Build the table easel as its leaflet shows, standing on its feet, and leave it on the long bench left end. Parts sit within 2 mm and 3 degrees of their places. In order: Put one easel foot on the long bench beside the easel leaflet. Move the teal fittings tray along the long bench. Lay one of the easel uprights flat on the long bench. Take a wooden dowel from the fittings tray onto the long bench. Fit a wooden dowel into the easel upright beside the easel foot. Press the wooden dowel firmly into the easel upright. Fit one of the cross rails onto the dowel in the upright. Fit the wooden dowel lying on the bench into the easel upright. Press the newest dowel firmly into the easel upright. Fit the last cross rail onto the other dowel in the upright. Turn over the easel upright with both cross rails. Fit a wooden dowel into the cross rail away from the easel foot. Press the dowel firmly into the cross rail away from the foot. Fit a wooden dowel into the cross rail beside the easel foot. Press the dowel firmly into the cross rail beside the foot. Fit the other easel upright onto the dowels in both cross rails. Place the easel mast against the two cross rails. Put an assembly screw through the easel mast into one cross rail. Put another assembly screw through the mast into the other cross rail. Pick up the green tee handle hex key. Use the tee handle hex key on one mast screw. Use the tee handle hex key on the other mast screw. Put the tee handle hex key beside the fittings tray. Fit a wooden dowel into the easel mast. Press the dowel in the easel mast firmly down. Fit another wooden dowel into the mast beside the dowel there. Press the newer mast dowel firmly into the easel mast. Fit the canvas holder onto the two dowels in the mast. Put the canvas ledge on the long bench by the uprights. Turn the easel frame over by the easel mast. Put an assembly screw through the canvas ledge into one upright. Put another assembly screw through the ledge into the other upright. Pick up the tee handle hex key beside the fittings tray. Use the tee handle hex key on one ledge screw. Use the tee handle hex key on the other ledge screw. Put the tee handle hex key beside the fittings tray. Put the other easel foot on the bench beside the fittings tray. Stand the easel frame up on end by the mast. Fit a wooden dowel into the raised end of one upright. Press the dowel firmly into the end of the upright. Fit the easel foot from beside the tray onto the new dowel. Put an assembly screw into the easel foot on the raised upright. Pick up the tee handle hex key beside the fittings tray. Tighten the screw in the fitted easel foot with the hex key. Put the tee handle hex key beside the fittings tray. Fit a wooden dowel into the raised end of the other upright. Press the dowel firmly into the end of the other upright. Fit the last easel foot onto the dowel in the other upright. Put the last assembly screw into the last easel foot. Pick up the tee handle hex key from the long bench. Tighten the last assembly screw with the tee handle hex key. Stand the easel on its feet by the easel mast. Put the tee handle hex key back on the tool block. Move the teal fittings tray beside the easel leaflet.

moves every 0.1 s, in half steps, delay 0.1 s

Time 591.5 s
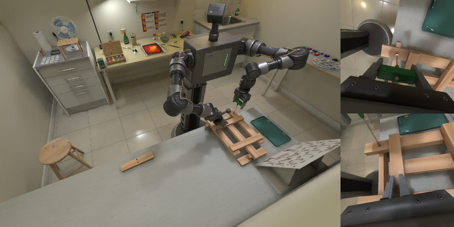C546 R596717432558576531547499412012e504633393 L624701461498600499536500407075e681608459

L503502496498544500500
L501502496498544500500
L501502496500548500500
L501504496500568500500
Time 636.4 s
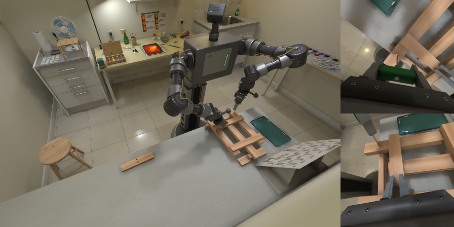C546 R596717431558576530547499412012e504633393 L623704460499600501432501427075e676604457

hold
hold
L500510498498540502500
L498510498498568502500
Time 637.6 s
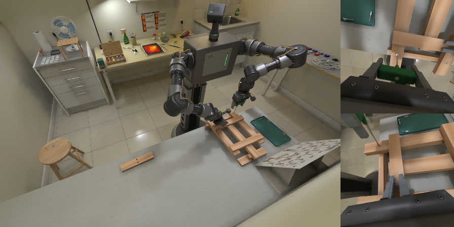C546 R596717431558576530547499412012e504633393 L623704460500600502404500473075e676604457

hold
hold
L500508498498504502500
hold
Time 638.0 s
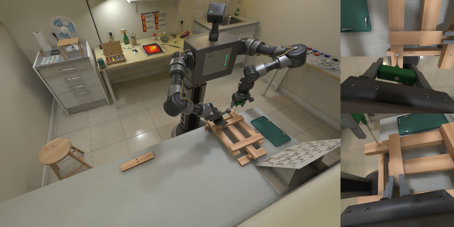C546 R596717431558576530547499412012e504633393 L623704460500600502401501484075e675603456

hold
L498508500498538502500
L498508500500568502500
L498508498500560502500
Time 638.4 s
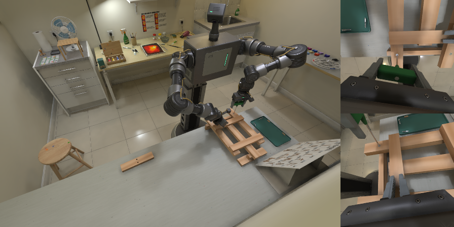C546 R596717431558576530547499412012e504633394 L623704460500600502400500490075e675603456

L498508498
hold
hold
L498508500498522500500
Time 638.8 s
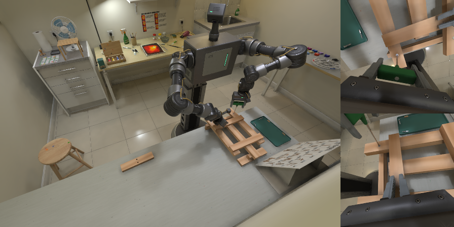C546 R596717431558576530547499412012e504633394 L623704460500600503401500514075e675604456

L498508500498538500500
L498508500498532502500
hold
hold
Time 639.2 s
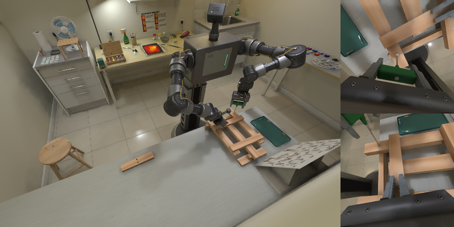C546 R596717431558576530547499412012e504633393 L623704460501600502404500529075e674604456

hold
L498508498500540502500e494502499
L496508497500568502500
L498508498500560502500
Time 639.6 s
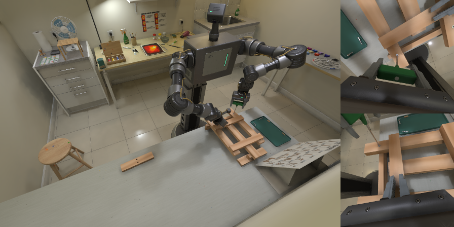C546 R596717431558576530547499412012e504633393 L623704460501600502407500537075e674603456

L498508500
hold
hold
R500494498 L498504498498504500500
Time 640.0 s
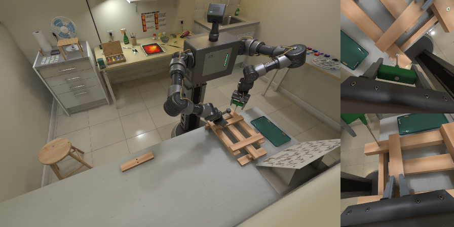C546 R596717431558576530547499412012e504633393 L623705460501600502417500556075e674603456

R500484500 L498498498498498500500
R500468498 L500484498498498502500
R500458498 L502466498
R500456500 L515452497493500503500
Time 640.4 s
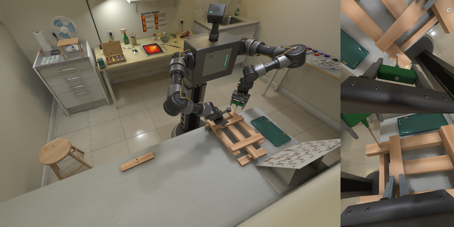C546 R596715431558576531547499412012e504631393 L623704460501600503416500555075e673602456

R500466502 L535444498489500504500
R500482502 L567440492481502507500
L594438486474504510500
L608438485470506511500e637472634
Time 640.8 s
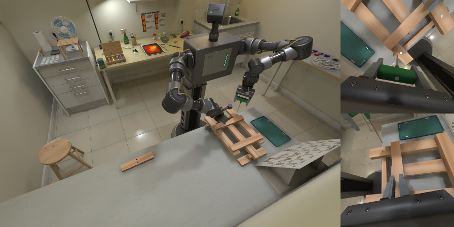C546 R595708431558576530547499412012e503626393 L631691458497600492417502555075e690592470

R504500501 L610438485467504512500e634484658
L606440486465504512500e619490674
L597450493465504512500e604512681
L585476501465504516500e587534684
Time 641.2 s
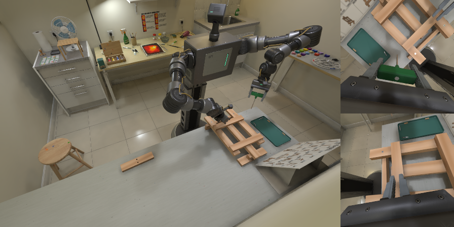C546 R596708431558576530547499412012e503626393 L651681456489596473418507557075e710590495

L573506511464504522500e578576691
L553536522461502528500
L537560533460500531500
L529576542460500533500
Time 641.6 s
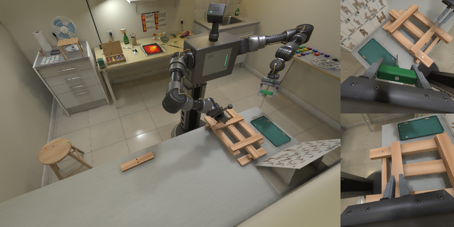C546 R596708431558576530547499412012e503626393 L665680457476583451418510557075e725604532

L528580546457500535500
L528582546455500535500
L531582544455498535500
L533582542455498535500
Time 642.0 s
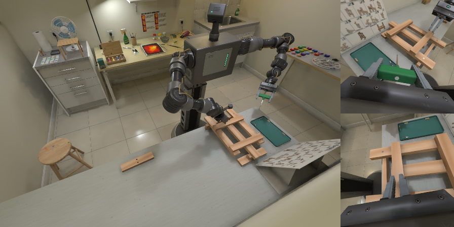C546 R596708431558576530547499412012e503626393 L671696466459559430416506555075e724627565

L533584544458500533500
L531580544460502529500
R500500500 L527576541464502528500
L516574533471502523500
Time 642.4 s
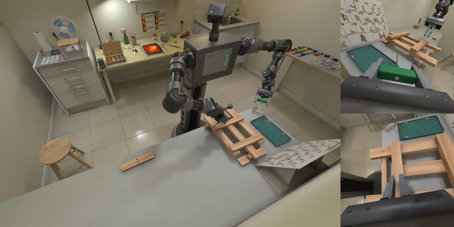C546 R596708431558576530547499412012e503626393 L679713475449523417415503553075e725641555

L506574523478502518500e470626462
L498562512488500512500e470598487
L495546505e478560498
L494524499e488528498
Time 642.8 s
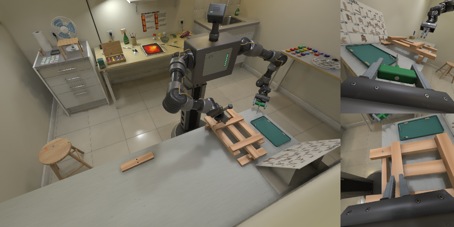C546 R596708431558576530547499412012e503626393 L681725480447507416415501553075e721658550

hold
hold
hold
hold
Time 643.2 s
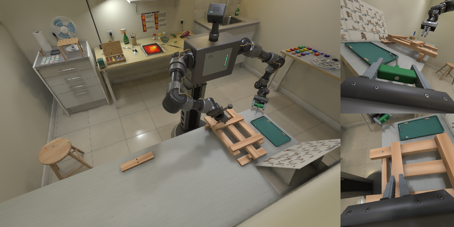C546 R596708431558576530547499412012e503626393 L680729480447507415415501553075e719661550

L500506500
L500512502e493514505
L500524502e488526508
L500534502500500502500e483534505
L500536502e479542504
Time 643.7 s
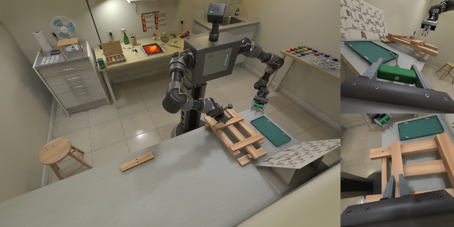C546 R596708431558576530547499412012e503626393 L680732480447507415415500553075e717666551

L500532502e481536507
L500524502
L500518502
L500510502
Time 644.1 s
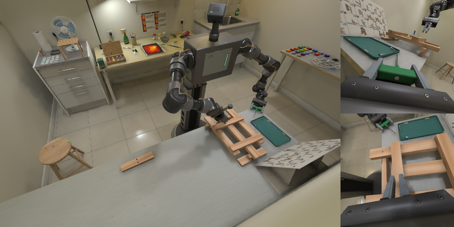C546 R596708431558576530547499412012e503626393 L681738480447506415415500553075e714671551

L498506502
hold
hold
L500502502500500502522
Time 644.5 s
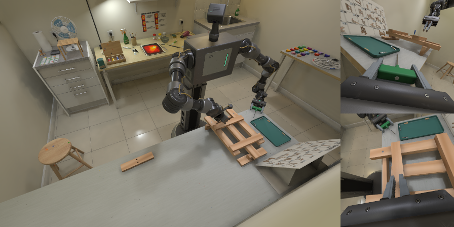C546 R596708431558576530547499412012e503626393 L680739480447506415415501553075e714672551

hold
hold
hold
hold
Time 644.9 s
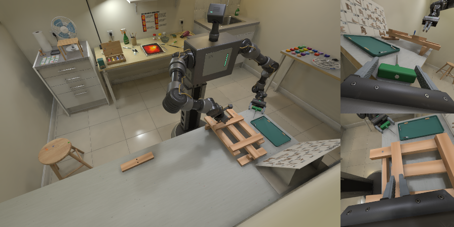C546 R596708431558576530547499412012e503626393 L680739481447505415415500553097e713673552

hold
R485502493503506505540 L500490500
R466504486508514510540 L500478500
R434508474517528517540 L500458500500500498500
R407510463524540525540e425480513 L500444500
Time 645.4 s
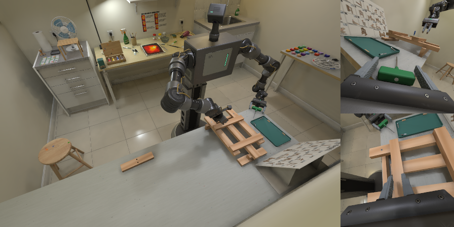C546 R590709429556578530539507408038e497625394 L681735481447506415415500553097e716668552

R386514455527550529533e409476520 L500436500
R380516454527552531500 L498442500
R381516452527554531500 L500458500
R383514451525556531500 L502476500
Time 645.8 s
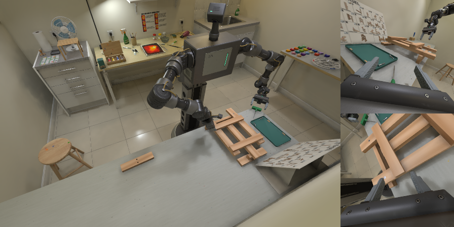C546 R570711421550582526507527404071e483622397 L680725480448506415415501553097e719659555

R383510451525558531500e409504543 L500490500
R381508452523558529500e416500548 L500496500500500500500
R381510452521558528500
R381512452519560528500
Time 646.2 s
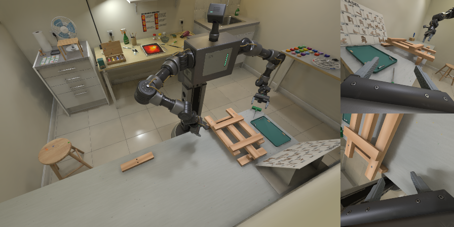C546 R546713411543588522463539416071e465622406 L681723480447506415415501553097e720656556

R381514452519560528500
R379514450517562527500e443510547
R379512450517562527500e450510542
R377510450516562525500e458504539
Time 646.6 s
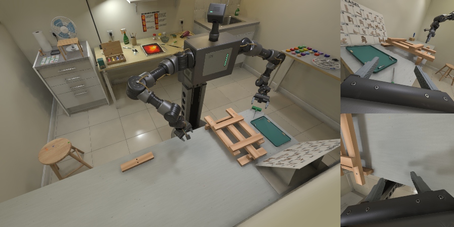C546 R520716400533593517422538450071e450623417 L681723480447506415415500553097e721656556

R377508450514562525500
R377510452512562524500
R379512452510564524500
R381512452508566522500
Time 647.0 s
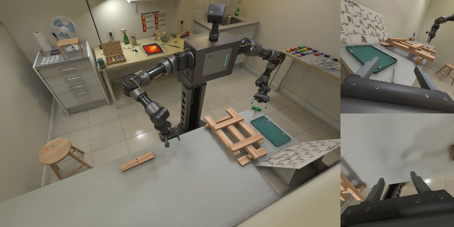C546 R495718390525596513404527492071e443623424 L681723480447506415415500553097e720656556

R381512452506564521500
R379514452506564521500
R377512452504566521500e495498503
R377512452502566521500
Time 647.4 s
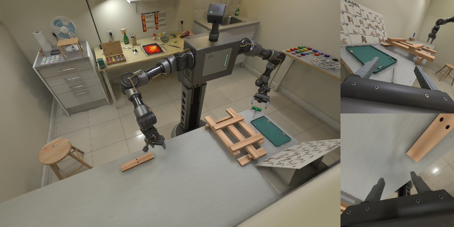C546 R471720381517598509408513536071e440624427 L681723480447506415415500553097e720656556

R379510450500566520500
R383512451501566518500
R385512449499564516500
R391516452497562516500
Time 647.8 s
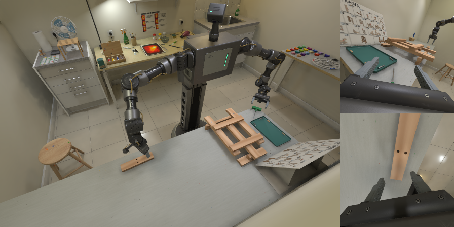C546 R448722372508600504432503574071e443625424 L681723481447506415415500553097e720656556

R410526460496550513500
R430540469496538511500
R457546478497522508500 L500500500
R480542486497510504500
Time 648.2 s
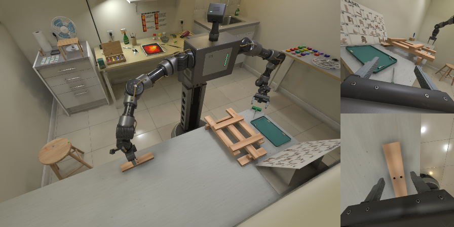C546 R434728366503600501454500589071e447629420 L681723480447506415415500553097e720656556

R493526493498504502500
hold
hold
hold
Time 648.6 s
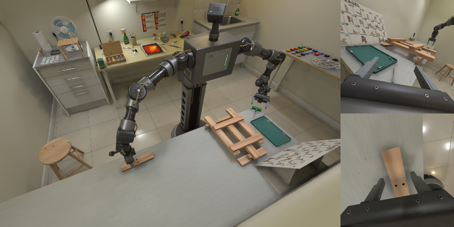C546 R432733365502600500457501590071e450633418 L681723480447506415415500553097e720656556

R502512498
R502524498500498502500
R502534500
R500534500
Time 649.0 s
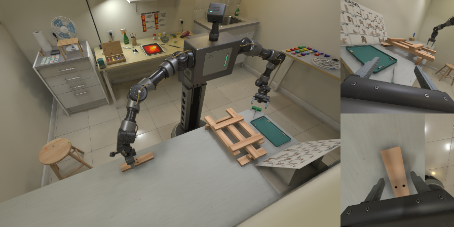C546 R432737365501600500456500590071e451636417 L681723480447506415415500553097e720656556

R500528500
R500518500
hold
hold
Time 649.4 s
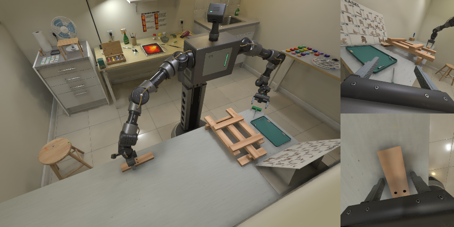C546 R432741365501600500456500590071e453639416 L681723480447506415415500553097e720656556

R500500500
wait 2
R500500500500500500460 L500500500500500500471
R500500500500500500460
R500500500500500500460
hold
R500500500500500500460
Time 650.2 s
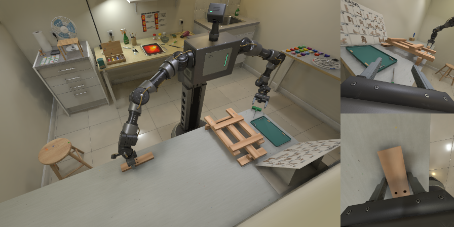C546 R432741365501600500456501590049e453639416 L681723480447506415415500553074e720656556

R500500500500500500490
R500492500500500500490 L495494495502502500500
R500476500500500500490 L484482487504504503500
R513460504502500498500 L468462472505508507500
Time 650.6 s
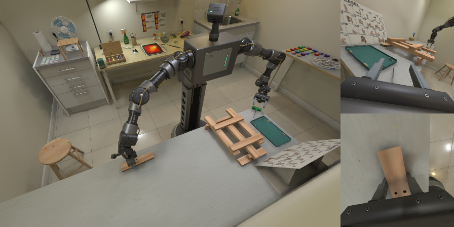C546 R432739365501600500456500590047e452638416 L679721479446507416416499554068e721655556

R536448513505502493500 L451440455508514510500
R566444526511504486500 L435424442512520512500
R597446538516506478500 L428416436514522513500
R616450547521508475500 L424416438514522515500
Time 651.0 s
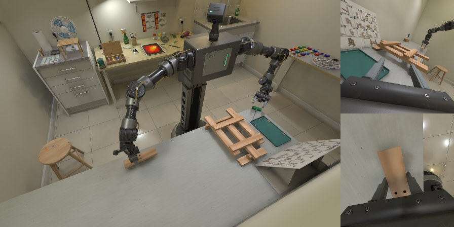C546 R444729369509599506458498591047e447630420 L668708469437508423423489562068e724646554

R621452548523508476500 L422414437514522515500
R625452549523508476500 L424414438514522515500
R628454547521508473500 L428410438514522515500e510478443
R627454549521510473500e495488505 L428410438514524513500e510480435
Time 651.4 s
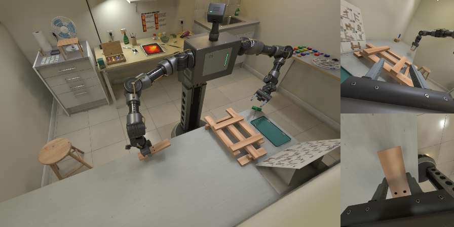C546 R468720379525595518463492592047e445628422 L653691456425507434434475571068e726642546

R627452549521510473500 L426410438514522513500e505482426
R625450549523508474500 L424410438514522515500e501486417
R623452548521508473500 L425412440514522515500e496486410
R621452548521508473500 L425414440514522515500e491482403
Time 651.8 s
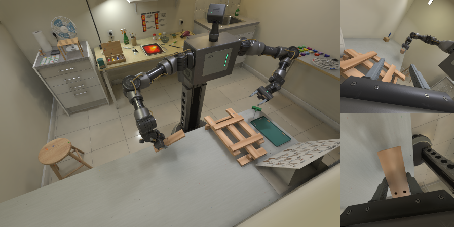C546 R490712387539588528466486593047e444626422 L639675445416505445447464577068e726640534

R621450548521510473500 L423414440514520515500
R622448546521508473500 L433422445512518512500
R626448547521508473500 L449438456508514510500
R630448548521508473500 L468460472505510507500
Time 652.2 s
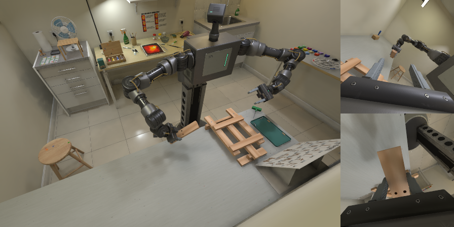C546 R516701397556574537469478592047e445627422 L624658433409502459463452580068e723635512

R630448548523510474500 L486480487
R628450547521510473500
R626450547521508473500
R626448545521508473500e522520480 L500500502
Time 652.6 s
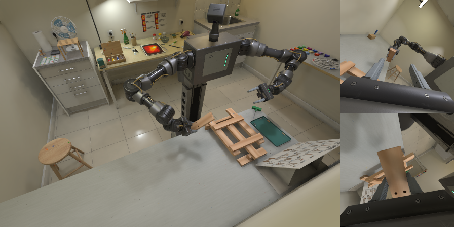C546 R542691407570558542470470591047e447631420 L623655431408500460465451580068e722635509

R623446542521508473500e526522480
R623446542521510473500e531528477
R622444546521510473500e537536474
R622446546521510473500e546540470
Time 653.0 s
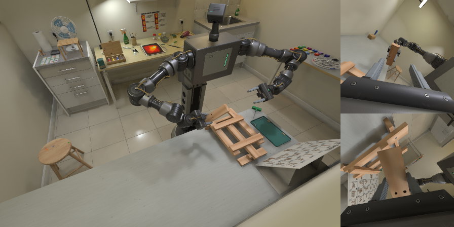C546 R563682414579542544470464588047e451634416 L622655431408500460465451580068e722635509

R622446546521510473500e555546467
R620448544521510473500e563550467
R618448543521508473500e571556468
R617446539521508473500e579558469
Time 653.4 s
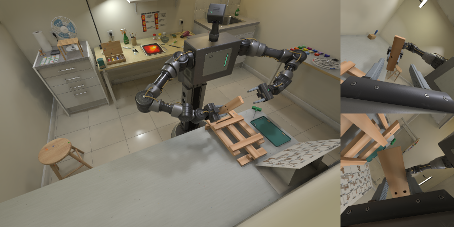C546 R586672423587522544468457585047e462642410 L622655431408500460465451580068e722635509

R613446536521508475500e586560473
R598454530518508479500e579550478
R571466523513506484500
R540480513508504489500
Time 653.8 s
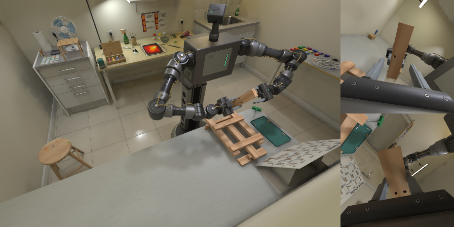C546 R608662430591502541465451580047e480654404 L623655431408500460465451580068e722635509

R517490507
R504498503500502498500
hold
hold
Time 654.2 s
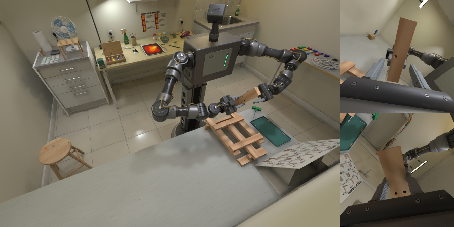C546 R610661431592500540465451580047e482656404 L622655431408500460465451580068e722635509

hold
hold
L492498499
L483498495
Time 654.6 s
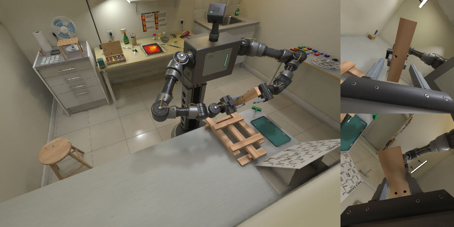C546 R610661431592500540465451580047e482656404 L622655431408500460465451580068e722635509

L470496488
L458494484
L450494483e482498454
L450494485
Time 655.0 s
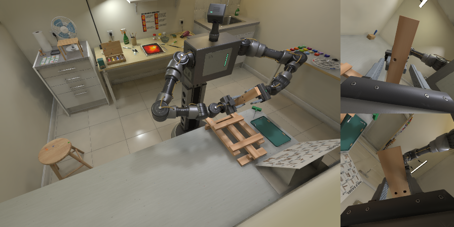C546 R610661431592500540465451580047e482656404 L616655428408500460465451580068e720636504

L461494489
L477496492
L491498496
hold
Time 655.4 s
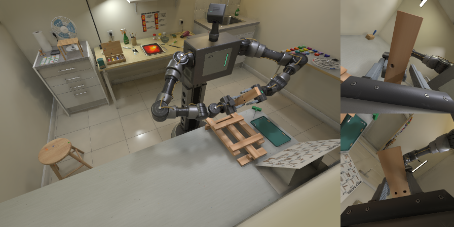C546 R610661431592500540465451580047e482656404 L609654426408500460465451580068e717636497

R500498500
hold
hold
L500500500500500502460
L500500500500500502460
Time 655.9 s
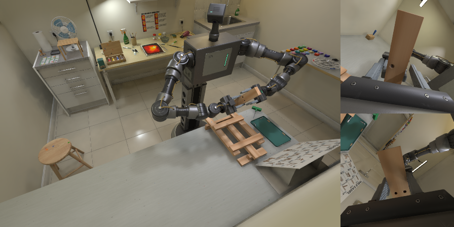C546 R610661431592500540465451580047e482656404 L609654426408500460465451580068e717636497

L500500502500500500460
L500498502500500500460
L500498502500500500490
L500498502500500500490
L500500502500500500490
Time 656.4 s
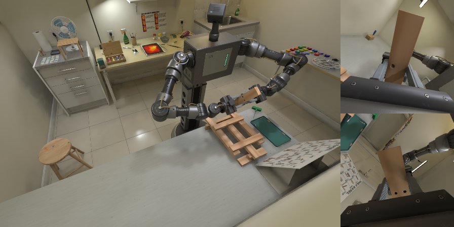C546 R610661431592499540465451580047e482656404 L609654426408500460465451580048e717636497

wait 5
R500500500500500500523
hold
hold
hold
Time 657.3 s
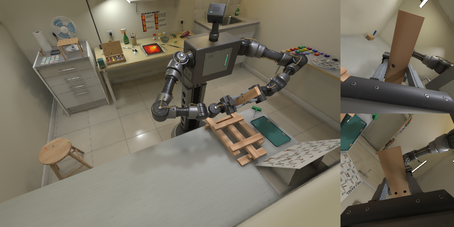C546 R610661431592499540465451580054e482656404 L609654426408500460465451580048e717637497

L500498500
hold
R494500499
R483500493
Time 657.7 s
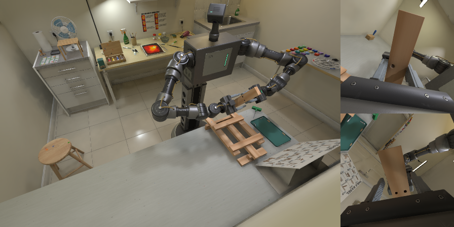C546 R610661431592500540465451580070e482656404 L609654426408500460465451580048e717636497

R464500485 L509502504
R443502476498500500500 L528504513
R439506475492494501500 L556508528
R452516483484484501500 L583512545
